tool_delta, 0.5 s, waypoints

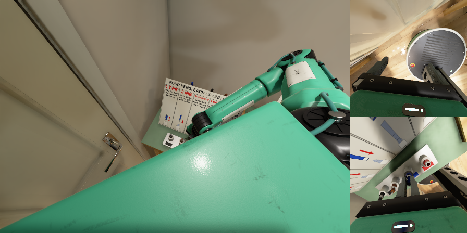R 99 726 256, -6 100 -5, 61 -1 -79, 11. L -295 971 -122, 0 100 0, 90 0 43, 110. Base. Head -26 60. Camera 1618, 0 87 50, 100 0 0

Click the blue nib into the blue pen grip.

R498500501501508500490 L500500500500500500500 B500500500
